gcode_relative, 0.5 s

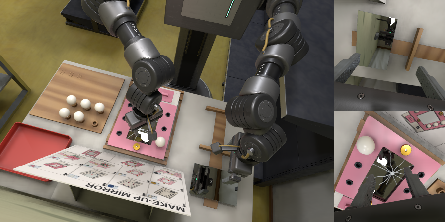R 624 -148 107, 0 0 -100, 67 -74 0, 56. L 698 147 146, 0 -1 -100, -100 9 0, 110. Base. Camera 899 -81 767, -48 0 -88, -18 98 10

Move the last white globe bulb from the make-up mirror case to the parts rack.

T1 G91 G1 X21.5 Y60.2 Z-28.1
